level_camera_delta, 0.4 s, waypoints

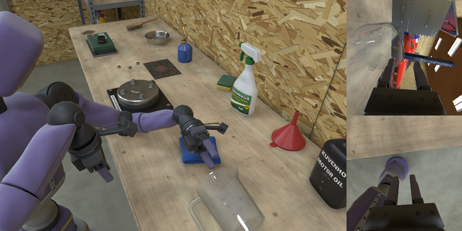R -157 485 429, 25 96 12, 40 1 -92, 22. L 98 535 516, 40 14 -90, 6 -99 -12, 40. Camera 659, 0 60 80, 100 1 0

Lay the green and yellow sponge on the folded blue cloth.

R500500500 L520508456499500500500
